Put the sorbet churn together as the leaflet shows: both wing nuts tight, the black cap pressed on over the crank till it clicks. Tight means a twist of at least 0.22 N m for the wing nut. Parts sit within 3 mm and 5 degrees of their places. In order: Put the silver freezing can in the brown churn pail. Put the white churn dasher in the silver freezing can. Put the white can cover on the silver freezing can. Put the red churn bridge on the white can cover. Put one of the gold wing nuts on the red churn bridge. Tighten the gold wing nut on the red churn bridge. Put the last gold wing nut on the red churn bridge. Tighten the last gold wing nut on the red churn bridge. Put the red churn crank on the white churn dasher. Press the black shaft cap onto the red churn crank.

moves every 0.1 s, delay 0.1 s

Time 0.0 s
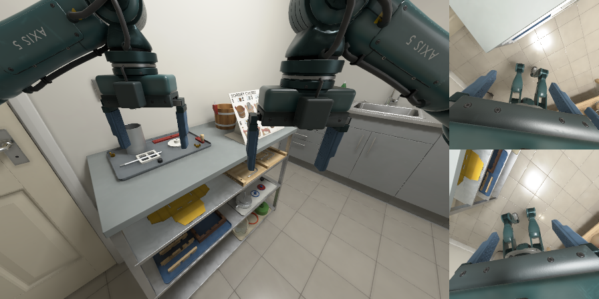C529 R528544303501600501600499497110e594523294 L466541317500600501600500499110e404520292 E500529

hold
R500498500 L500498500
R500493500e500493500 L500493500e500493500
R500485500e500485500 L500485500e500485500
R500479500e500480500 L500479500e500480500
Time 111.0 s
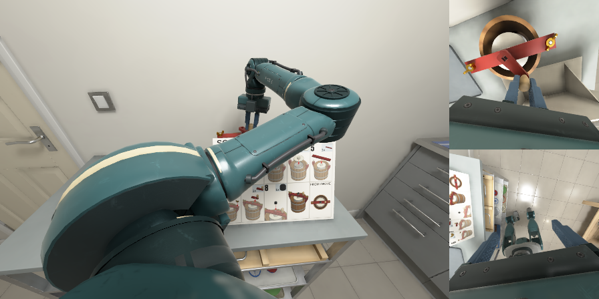C534 R581542239502600500545499411110e605521176 L529576386500600500590501457020e547531314 E562535

L500508500
L500507500
L500506500
hold
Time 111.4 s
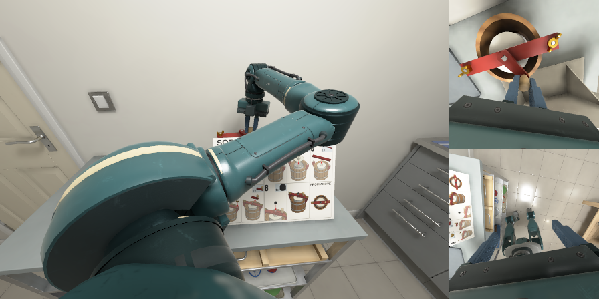C534 R581542239502600500545499411110e605521176 L529579386500600500590501457020e547533314 E562535

hold
hold
L503500502500492500500
L507500504500484500500
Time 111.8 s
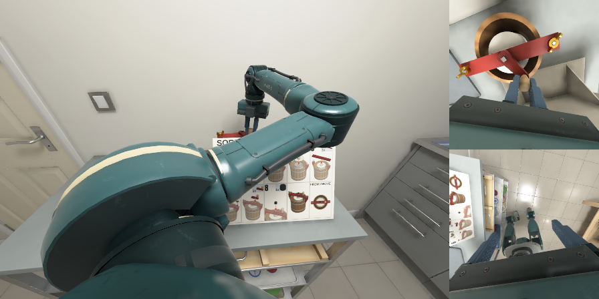C534 R581542239502600500545499411110e605521176 L529580386500600500591501458020e547533314 E562535

L508500505500482500500
L507500506500482500500
L506500507500481500500e497499505
L506500508501481499500e497498505
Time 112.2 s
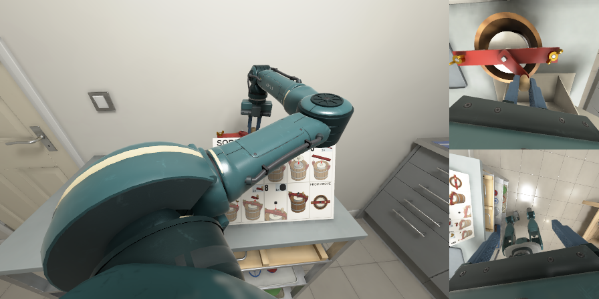C534 R581542239502600500545499411110e605521176 L532580388499600500599501485020e546534315 E562535

L505500508501482499500
L504500508500482500500
L504500508500482500500
L504500508500482500500
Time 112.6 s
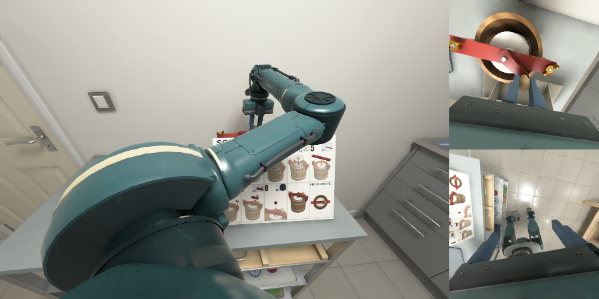C534 R581542239502600500545499411110e605521176 L535580392499600500599500517020e544534319 E562535

L503500508501482500500
L502500509501482500500
L502500509500482500500
L501500510500481500500
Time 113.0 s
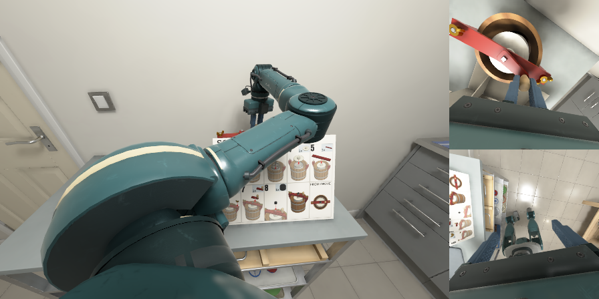C534 R581542239502600500545499411110e605521176 L536580396499600500590501543020e542535322 E562535

L501500509500481500500
L500500508500483500500
L500500505500490500500e496497505
hold
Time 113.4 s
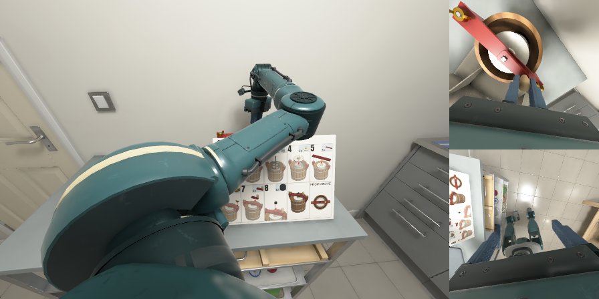C534 R581541239502600500545499411110e605521176 L536580399499600500578501563020e540535326 E562535

hold
hold
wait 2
L500500502500496500500
L500500504500492500500
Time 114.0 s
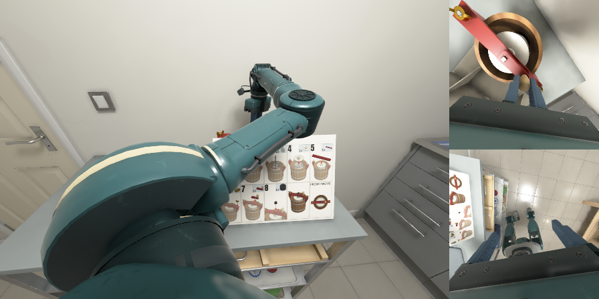C534 R581541239502600500545499411110e605521176 L536580400499600500577501564020e540535326 E562535

L499500503500494500500
hold
L500500499500502500500
L500499497500505500500
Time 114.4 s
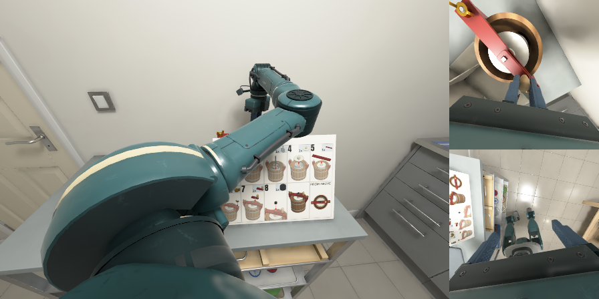C534 R581541239502600500545499411110e605521176 L536580401499600500573501569020e540535326 E562535

L500499497500506500500
L500499498500504500524
L500500499500502500500
hold
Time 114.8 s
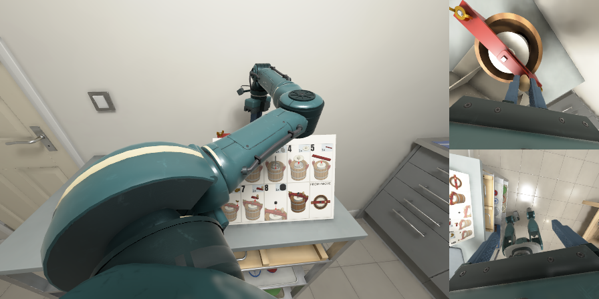C534 R581541239502600500545499411110e605521176 L536579400499600500577501564024e540535326 E562535

hold
hold
hold
L500498500
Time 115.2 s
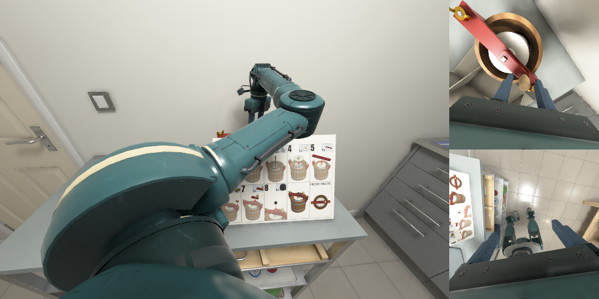C534 R581541239502600500545499411110e605521176 L536579400499600500577501563044e540535326 E562535

L500489499
L499479499500500500496
L492479498
L482484495
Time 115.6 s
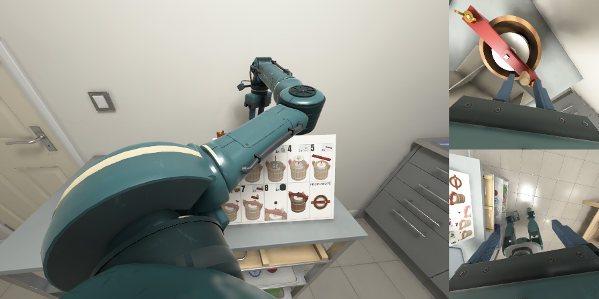C534 R581541239502600500545499411110e605521176 L535573399499600500577501563040e540533326 E562535

L467493489e503493493
L455499484e504495493
L448505482e502499497
L445509481e500501500
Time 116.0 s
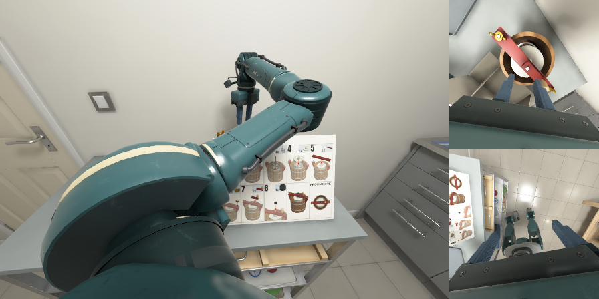C534 R581542239502600500545499411110e605521176 L516572393500600500577500563040e540530324 E562535

L443512481e497503505
L442513481500499501500e494502509
L443515481
L445517481
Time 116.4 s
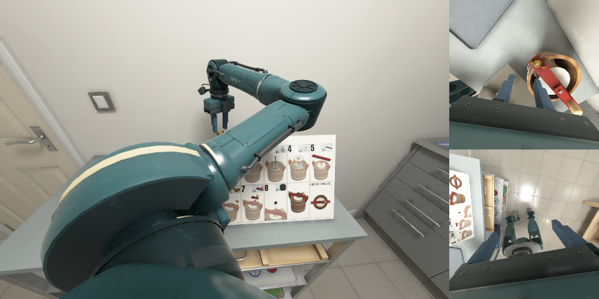C534 R581542239502600500545499411110e605521176 L491577385499600501577500564040e538531327 E562535

L444518481
L443518481
L443518481
L444518481500499500500e471500525
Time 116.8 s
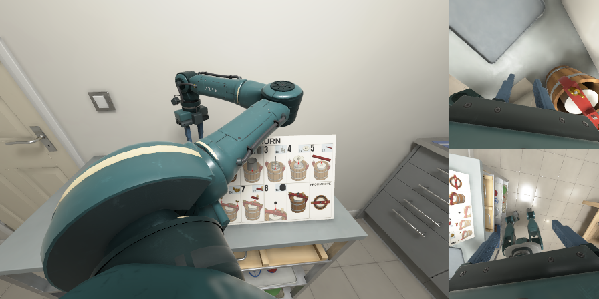C534 R581542239502600500545499411110e605521176 L470584377499600500577500564040e532532334 E562535

L444518481e467499525
L445518480
L445518481
L444518482
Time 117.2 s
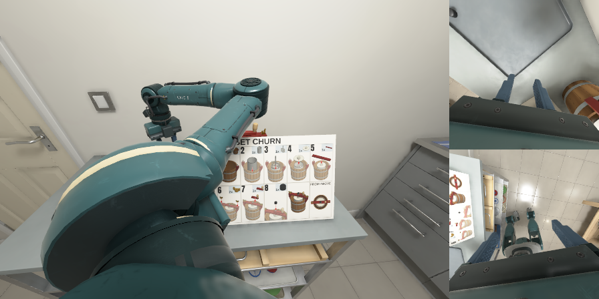C534 R581541239502600500545499411110e605521176 L442593368500600500576500565040e513533348 E562535

L444518482
L445519481500499501500
L446520481
L446522481
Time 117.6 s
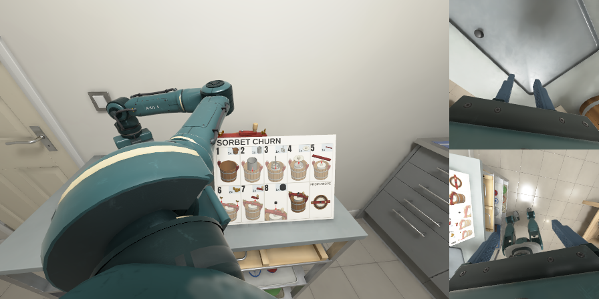C534 R581541239502600500545499411110e605521176 L420601361500600500576500565040e497535354 E562535

L446523482
L446525482
L449526484
L456525487
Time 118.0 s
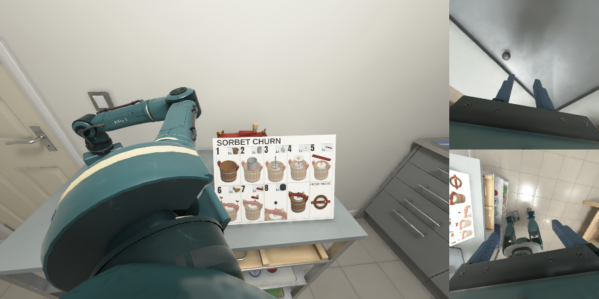C534 R581541239502600500545499411110e605521176 L394613352500600500576500565040e466541356 E562535

L469522491
L483518495
L493510498
L498503500
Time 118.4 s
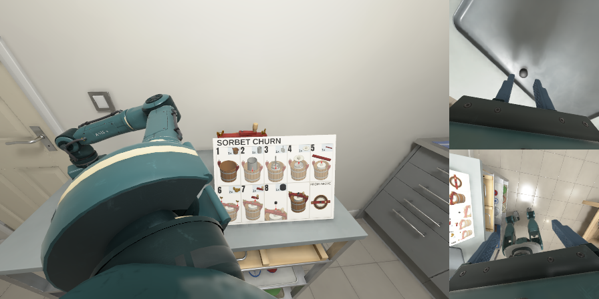C534 R581541239502600500545499411110e605521176 L384620349500600500576500565040e456544354 E562535

L500500501
hold
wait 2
L501507500500499500500
L502515499
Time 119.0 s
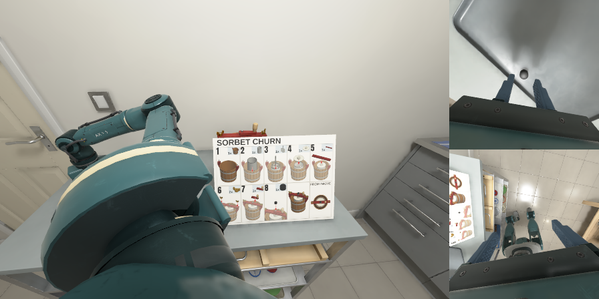C534 R581541239502600500545499411110e605521176 L384621349499600500576500565040e456544354 E562535

L501520499
L501521499
L500517499
L500512500
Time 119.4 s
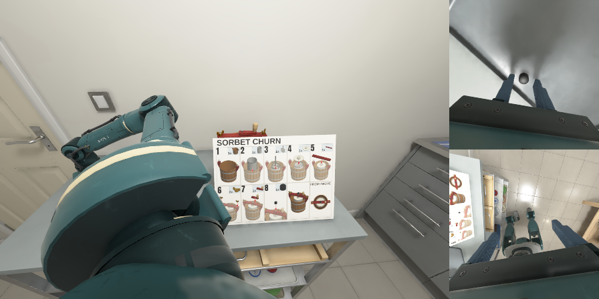C534 R581541239502600500545499411110e605521176 L385629349499600500575500566040e453545353 E562535

L500506500
hold
hold
L500500500500500500460
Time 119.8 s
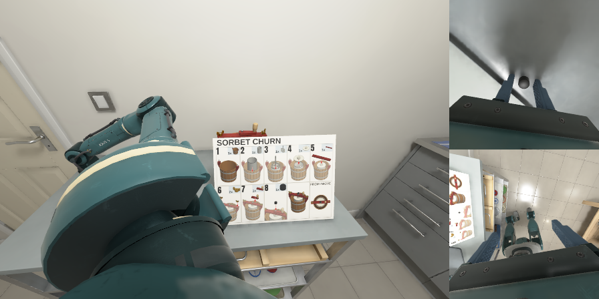C534 R581541239502600500545499411110e605521176 L385632349499600500575500566040e452545353 E562535

hold
hold
hold
hold
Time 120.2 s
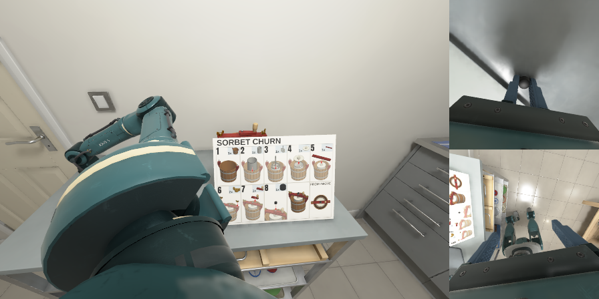C534 R581541239502600500545499411110e605521176 L385632349499600500575500566021e452545353 E562535

hold
L500496500
L500490500
L500483499
